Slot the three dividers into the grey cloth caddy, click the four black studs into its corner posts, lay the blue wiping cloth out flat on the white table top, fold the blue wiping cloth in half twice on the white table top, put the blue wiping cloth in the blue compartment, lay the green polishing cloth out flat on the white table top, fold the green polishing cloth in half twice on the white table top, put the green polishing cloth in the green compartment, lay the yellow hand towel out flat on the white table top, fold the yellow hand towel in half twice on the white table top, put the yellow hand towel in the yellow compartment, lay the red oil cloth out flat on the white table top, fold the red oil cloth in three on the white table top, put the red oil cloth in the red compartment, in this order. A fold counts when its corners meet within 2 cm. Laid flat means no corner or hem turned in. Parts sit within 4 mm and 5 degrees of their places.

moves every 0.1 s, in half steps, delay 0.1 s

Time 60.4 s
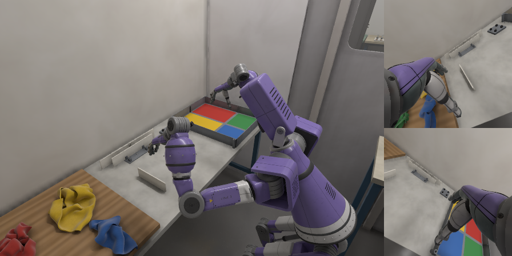C532 R536649553500600500417500557096t515488623i521606624m504606625r487607622e603652568 L465666458500600500583500444096t515512623i521394624m504394625r487393622e495676399

hold
L507506492e503500485
L518516482e509502459
L531526464e522498425
L542536448e538488395
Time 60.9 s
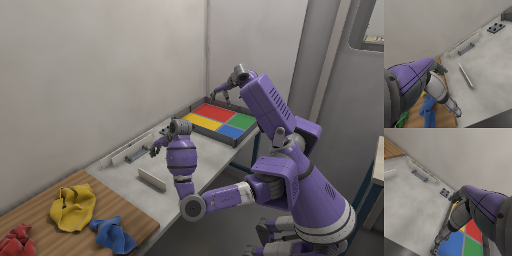C532 R536649553500600500417500556096t515488623i521606624m504606625r487607622e603652568 L468668456500600500583500444096t515512623i521394624m504394625r487393622e496676395

L548544440e555482377
L552550437
L550548438
L548546438
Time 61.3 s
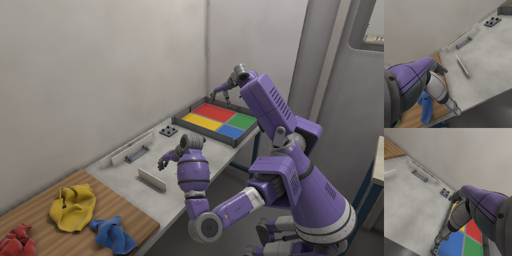C532 R536649553500600500417500556096t515488623i521606624m504606625r487607622e603652568 L478678443499600500583501444096t515512623i521394624m504394625r487393622e507673371

L544538447
L534526460e593424432
L519516475
hold
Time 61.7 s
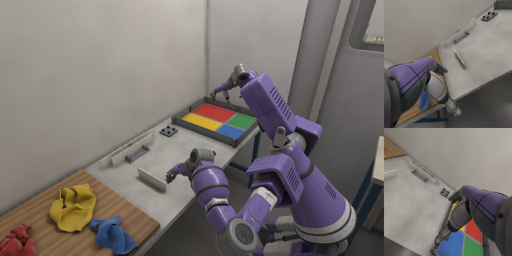C532 R536649553500600500417500556096t515488623i521606624m504606625r487607622e603652568 L487685433499600500583500444096t515512623i521394624m504394625r487393622e528659351

L500502498
hold
hold
hold
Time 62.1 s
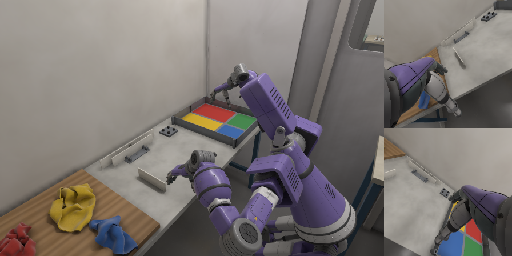C532 R536649553500600500417500557096t515488623i521606624m504606625r487607622e603652568 L487686432500600500582500443096t515512623i521394624m504394625r487393622e531657349

R497502497498498500500
R492508490492498502500
R486512483487496505500e502504502
R480514476483494506500e507502503
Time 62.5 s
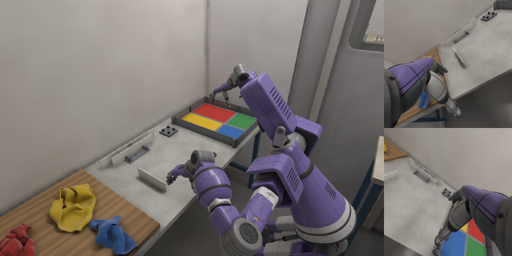C532 R535650551499600496417501555096t515488623i521606624m504606625r487607622e603653568 L487686432500600500583500444096t515512623i521394624m504394625r487393622e531657349

R477518468477494505500e507504503
R472522459471494507500e505508503
R473522451465494508500e509510504
R473520443457496508500e509510504
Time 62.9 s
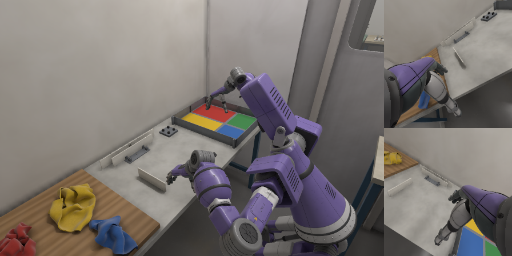C532 R529654543495597478414507550096t515488623i521606624m504606625r487607622e604654569 L487686432500600500583500444096t515512623i521394624m504394625r487393622e531657349

R472518437448498505500e507516505
R473512432440500505500e510516506 Le504492499
R474508430433504503500e512518506
R476498430424508500500e514518507
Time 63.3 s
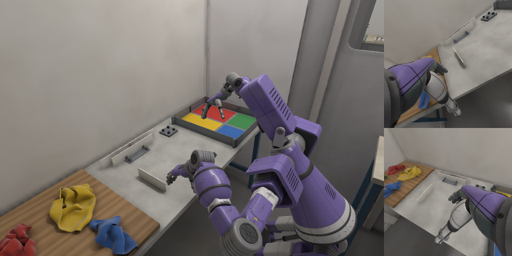C532 R523657527492580441413523543096t515488623i521606624m504606625r487607622e605656570 L487686432500600500583500443096t515512623i521394624m504394625r487393622e531657349

R475486436415512496500e516518507 Le500502500
R472474447408518492500e516520507
R467462464400524485500e513520505
R464452484393528481500e520518506 L500498500
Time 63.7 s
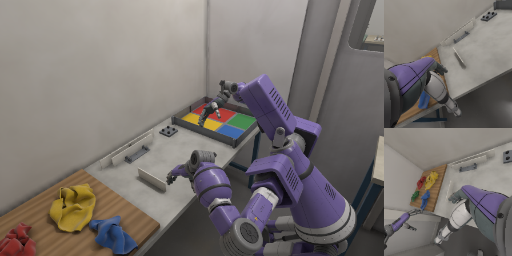C532 R517651513486531406419551529096t515488623i521606624m504606625r487607622e608660571 L487686432500600500583500443096t515512623i521394624m504394625r487393622e531657349

R459446511386532474500e522518505 Le500502500
R455442539380536467500e522516505
R457442563377538462500e524512505 Le498504500
R461444582372538457500e526504505
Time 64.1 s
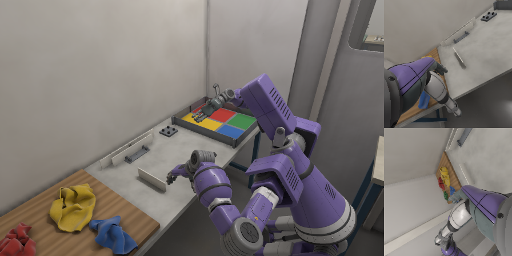C532 R507636517461456419436576490096t515488623i521606624m504606625r487607622e612663572 L487686432500600500583500444096t515512623i521394624m504394625r487393622e531656349

R470454595369532455500
R481462597369526455500
R490474592367520456500
R494486583363516457500
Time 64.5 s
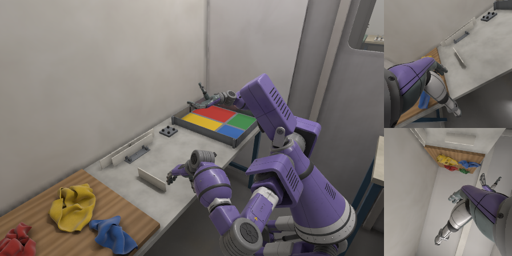C532 R500625540428431495451555432096t515488623i521606624m504606625r487607622e617664573 L487686432500600500583500444096t515512623i521394624m504394625r487393622e531657349

R496506573364516459500e512482499
R496528564364518461500
R494554555370522461500e494496499 Le500500500
R489570543380526465500
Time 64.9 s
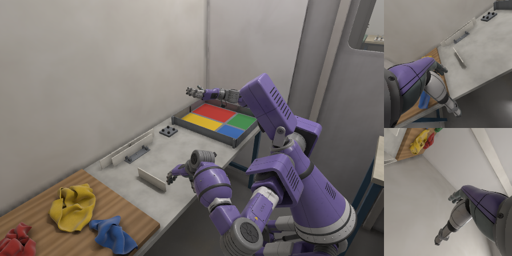C532 R499631558417486555447485416096t515488623i521606624m504606625r487607622e620661573 L487686432500600500583500444096t515512623i521394624m504394625r487393622e531656349

R491578533395532468500e473502498
R494586526405534470500
R498586519414538472500
R502586510424540474500
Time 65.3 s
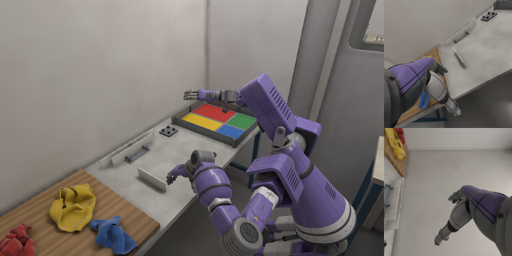C532 R498651566436551558423449461096t515488623i521606624m504606625r487607622e615661572 L487686432500600500583500444096t515512623i521394624m504394625r487393622e531657349

R509582502433540474500e464520494
R514580497439540475500 Le500502500
R517574492447538475500
R520566489454536476500e467520491
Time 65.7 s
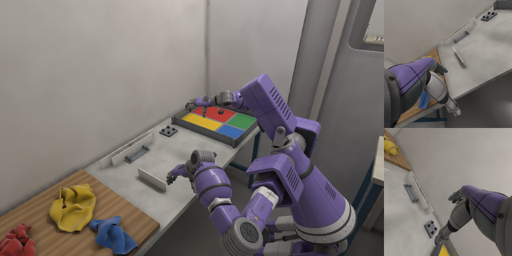C532 R501671565465586537410458511096t515488623i521606624m504606625r487607622e607665571 L487686432500600500583500444096t515512623i521394624m504394625r487393622e531656349

R522556487458534479500
R521552485465532479500e474520492
R521546485469530480500
R521538485476526483500
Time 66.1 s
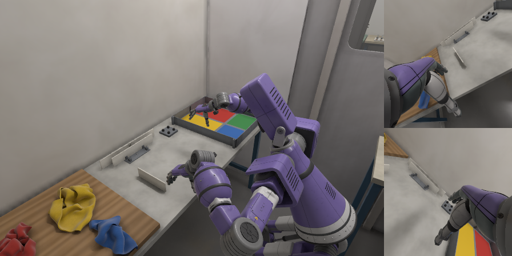C532 R507684561486598515412481543096t515488623i521606624m504606625r487607622e601669569 L487686432500600500583500444096t515512623i521394624m504394625r487393622e531656349

R519528485480520486500e484512493
R516522488485516487500
R510516492490512490500
R507510494494508493500
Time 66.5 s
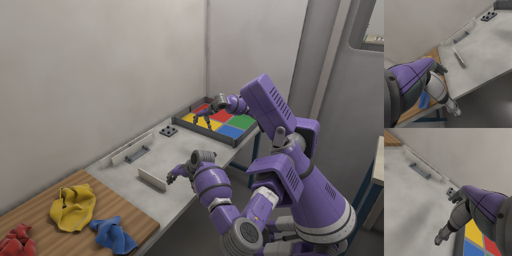C532 R511690558498600502418497558096t515488623i521606624m504606625r487607622e597672568 L487686432500600500583500444096t515512623i521394624m504394625r487393622e531657349

hold
hold
R500500500
R500500500498500500500
hold
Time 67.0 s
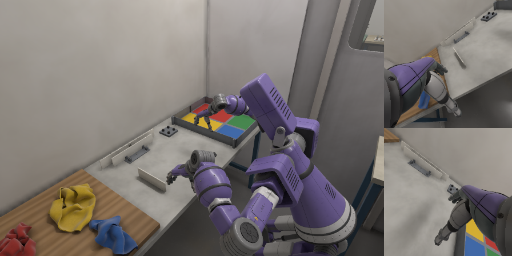C532 R512691557500600500420500560096t515488623i521606624m504606625r487607622e596672567 L487686432500600500583500444096t515512623i521394624m504394625r487393622e531657349

R500500500500500500500 B502501500
B507505500
B515510500
B524515500
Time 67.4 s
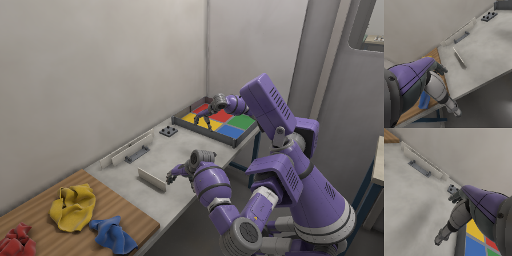C532 R511690557500600500420500560096t515488623i521606624m504606625r487607622e595672567 L486685432500600500583500444096t515512623i521394624m504394625r487393622e530656349

R494502501 B533521500
B540526500
B546529501
B551532501
